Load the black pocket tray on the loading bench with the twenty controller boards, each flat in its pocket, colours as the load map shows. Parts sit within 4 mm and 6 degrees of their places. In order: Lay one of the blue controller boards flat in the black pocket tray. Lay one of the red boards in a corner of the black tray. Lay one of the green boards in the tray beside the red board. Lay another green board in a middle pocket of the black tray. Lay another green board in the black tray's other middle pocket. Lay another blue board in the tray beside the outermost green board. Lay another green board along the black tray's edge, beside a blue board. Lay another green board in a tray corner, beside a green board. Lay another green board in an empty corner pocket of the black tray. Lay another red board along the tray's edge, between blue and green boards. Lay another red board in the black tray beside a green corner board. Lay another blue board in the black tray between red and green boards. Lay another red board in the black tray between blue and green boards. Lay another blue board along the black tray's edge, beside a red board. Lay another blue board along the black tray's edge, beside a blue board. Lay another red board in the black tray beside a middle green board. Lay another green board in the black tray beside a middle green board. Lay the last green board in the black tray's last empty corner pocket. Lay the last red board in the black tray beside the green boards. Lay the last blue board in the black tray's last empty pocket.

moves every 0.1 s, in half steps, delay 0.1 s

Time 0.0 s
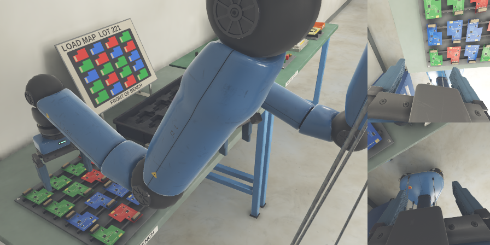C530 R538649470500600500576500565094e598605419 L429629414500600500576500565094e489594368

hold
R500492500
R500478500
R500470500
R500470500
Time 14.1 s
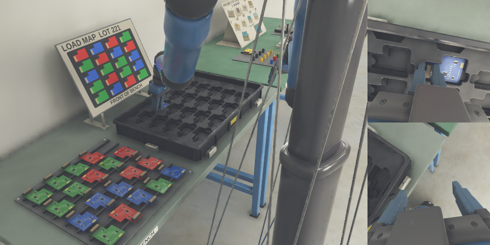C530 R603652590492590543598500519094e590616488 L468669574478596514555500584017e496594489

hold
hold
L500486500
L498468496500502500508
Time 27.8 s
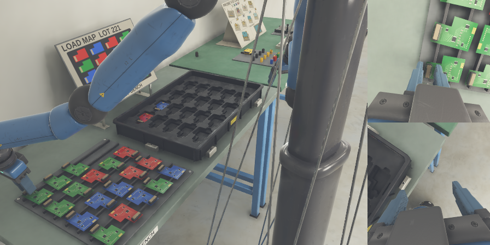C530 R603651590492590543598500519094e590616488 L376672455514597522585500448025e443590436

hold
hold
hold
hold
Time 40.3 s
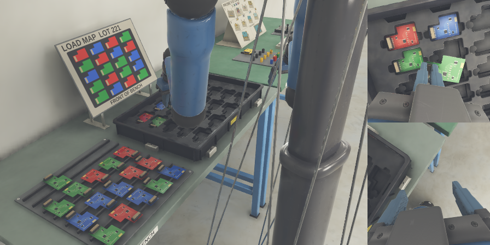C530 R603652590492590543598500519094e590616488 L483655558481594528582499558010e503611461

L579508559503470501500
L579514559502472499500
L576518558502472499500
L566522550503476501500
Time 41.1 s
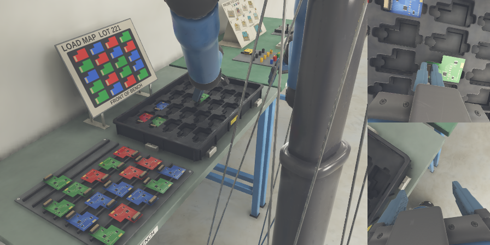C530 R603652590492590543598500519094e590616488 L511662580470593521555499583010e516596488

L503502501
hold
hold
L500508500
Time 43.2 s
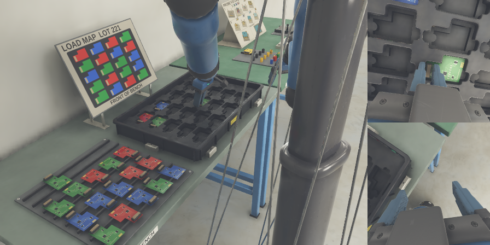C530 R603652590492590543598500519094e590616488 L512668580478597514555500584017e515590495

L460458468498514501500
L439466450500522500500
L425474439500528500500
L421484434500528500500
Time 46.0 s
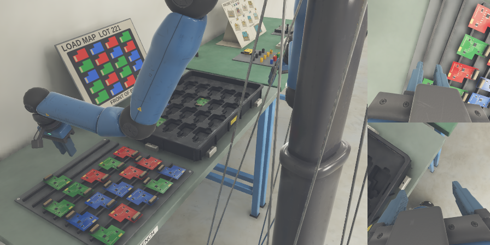C530 R603651590492590543598500519094e590616488 L400660484512596524590500456025e468607444

L449528455498520501500
L464522468498514501500
L476516480499508503500
L490510491
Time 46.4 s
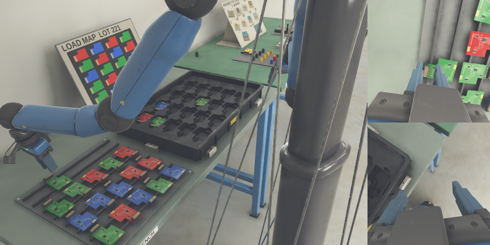C530 R602651589492590543598500519094e590616488 L388666473515596521582500443025e456600443

hold
L500500500500500500500
hold
L500498500
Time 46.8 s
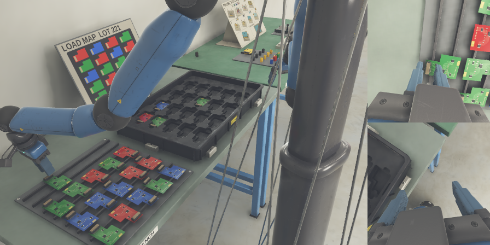C530 R603652590492590543598500519094e590616488 L386668472515597521581500441025e455599443

hold
L500502500
L500514500
L500524500
L500522500
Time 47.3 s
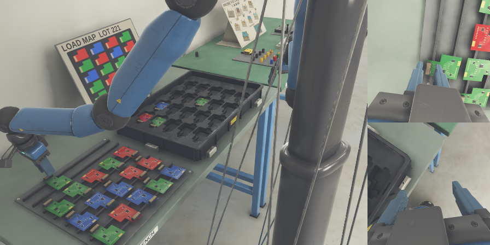C530 R603651590492590543598500519094e590616488 L386669472515597521581500441025e454599443

L500512500
L500506500
hold
L500498500
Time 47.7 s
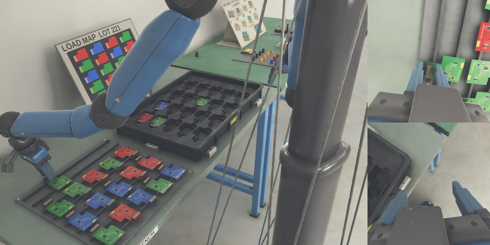C530 R602651590492590543598500519094e590616488 L386673472515597521581500441025e454598443

L500498500500500500475
hold
hold
hold
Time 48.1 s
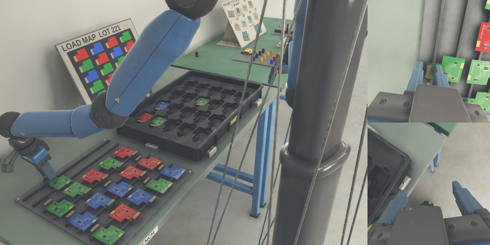C530 R603651590492590543598500519094e590616488 L386673472515597521581500441025e453598443

hold
hold
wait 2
L502484499
L503466501500498500500
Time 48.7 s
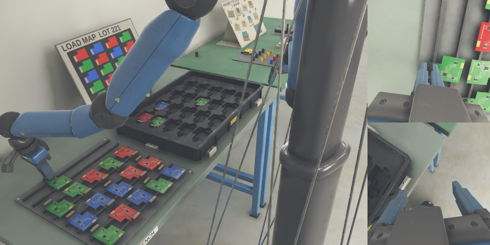C530 R603651590492590543598500519094e590616488 L386672472515597521581500441010e453598443

L519456513500492500500
L536450528502486499500
L556454543501478497500
L572462556501472497500
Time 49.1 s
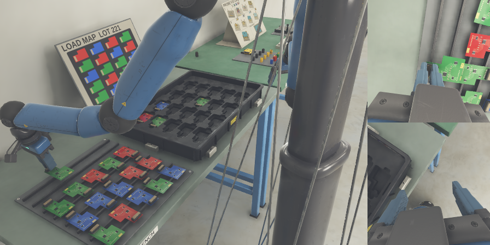C530 R602651589492590543598500519094e590616488 L390663475513597522584501446010e460602443

L580472563503468497500
L581478565504466498500
L583484564504466498500
L582490562503466497500
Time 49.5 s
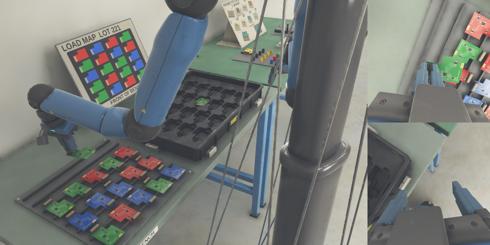C530 R603652590492590543598500519094e590616488 L406656488508596526595501468010e475610444

L582492562503466497500
L583494564504466498500
L582498562504466498500
L582498562504466498500
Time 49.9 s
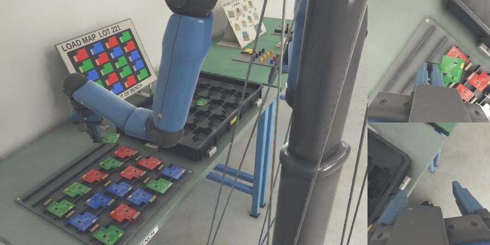C530 R603651590492590543598500519094e590616488 L424654502502596529600500494010e489614443

L579498561504466500500
L579500561504466500500
L581500560504466498500
L581500560502466499500
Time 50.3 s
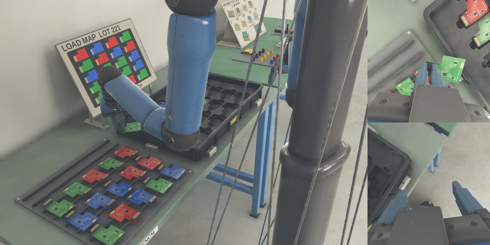C530 R603652590492590543598500519094e590616488 L442654516494595530598500520010e499616440

L581500560502466499500
L581498560504466498500
L581498560504466500500
L580500559503466501500
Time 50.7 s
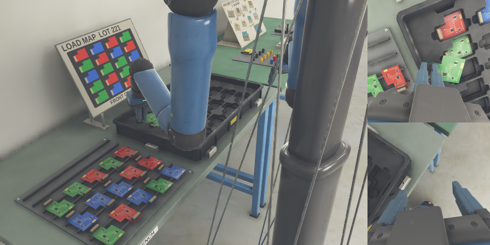C530 R603651590492590543598500519094e590616488 L460654530486595529589500545010e502616442

L580502559502466499500
L581504560504466498500
L580510559503466501500
L579518555503468501500
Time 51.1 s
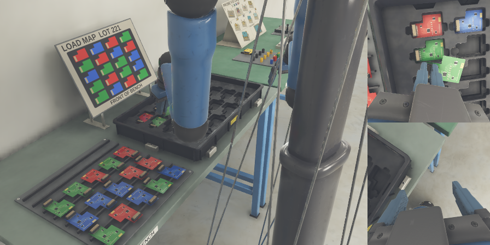C530 R603651590492590543598500519094e590616488 L476655541478594526576499564010e504614450

L567524547503472501500
L554528538502478499500
L537526525502486499500
L522522515502492499500
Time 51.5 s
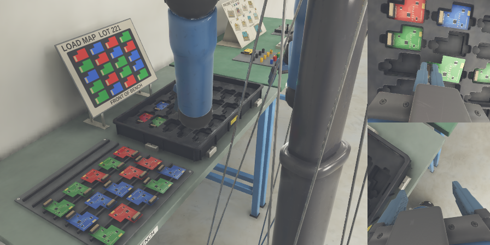C530 R603652590492590543598500519094e590616488 L493660554471593521558499581010e508611461

L509512505
L503502501500498500500
hold
hold
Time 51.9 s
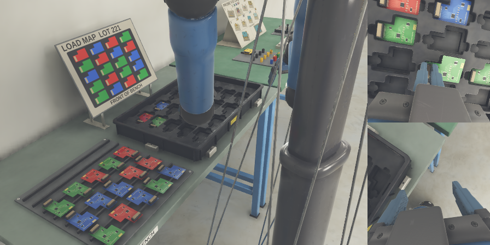C530 R603652590492590543598500519094e590616488 L496663556470593521555499584010e509610464

L500510500
L500518500
L499514498
L501508497
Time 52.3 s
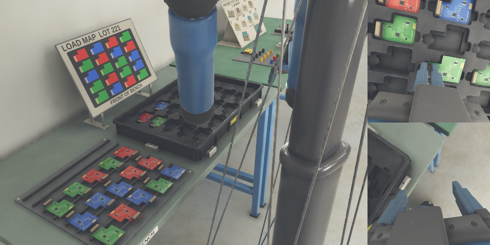C530 R603652590492590543598500519094e590616488 L496665556470593521554499584010e509610464

L503506497
L504506498499500498500
L500510500492500491500
L498514501486500482510
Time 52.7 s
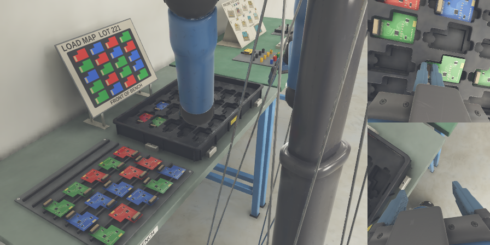C530 R603651590492590543598500519094e590616488 L496667555470593520554499584010e509610464

L498510501490500487507
hold
hold
hold
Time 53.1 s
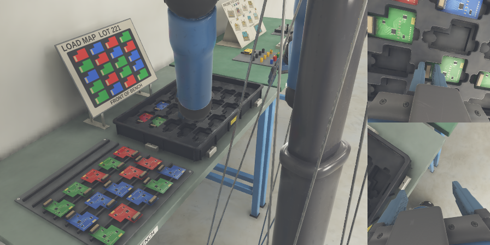C530 R603652590492590543598500519094e590616488 L496669556478597514554500584017e508609468

hold
hold
hold
L500486500
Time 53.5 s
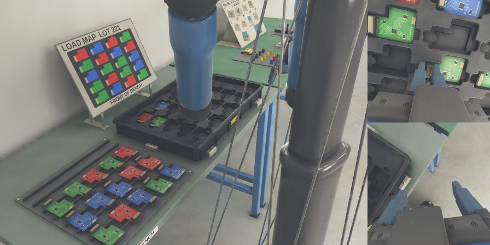C530 R603651590492590543598500519094e590616488 L496669556478597514554500584017e508609468

L498468496500502500508
L487456480498508501500
L471452458498516501500
L456460434500524500500
